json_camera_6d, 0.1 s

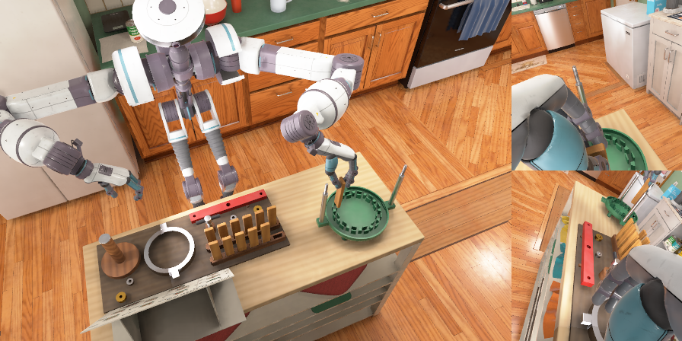R -459 80 1317, 6 63 78, 100 -4 -4, 60, tips 21 18 153, 30 98 155, 6 98 154. L 281 38 1215, 17 85 49, -96 26 -12, 7, tips 21 -44 153, 30 -71 154, 6 -72 154. Base. Camera 1252, -6 -63 -78
{"right": {"position": [-0.459, 0.080, 1.317], "rotation": [-0.003, -0.779, 0.627, 0.998, -0.037, -0.041], "gripper": 0.060, "thumb": [0.021, 0.018, 0.153], "index": [0.030, 0.098, 0.155], "middle": [0.006, 0.098, 0.154]}, "left": {"position": [0.281, 0.038, 1.215], "rotation": [0.232, 0.453, -0.861, -0.958, 0.259, -0.122], "gripper": 0.007, "thumb": [0.021, -0.044, 0.153], "index": [0.030, -0.071, 0.154], "middle": [0.006, -0.072, 0.154]}, "base": [0.000, 0.000, 0.000]}

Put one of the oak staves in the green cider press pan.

{"right": {"position": [-0.459, 0.080, 1.317], "rotation": [-0.003, -0.779, 0.627, 0.998, -0.037, -0.041], "gripper": 0.060, "thumb": [0.022, 0.018, 0.153], "index": [0.030, 0.098, 0.155], "middle": [0.006, 0.099, 0.154]}, "left": {"position": [0.281, 0.041, 1.219], "rotation": [0.231, 0.455, -0.860, -0.959, 0.258, -0.121], "gripper": 0.000, "thumb": [0.023, -0.057, 0.149], "index": [0.030, -0.064, 0.151], "middle": [0.006, -0.068, 0.152]}, "base": [0.000, 0.000, 0.000]}
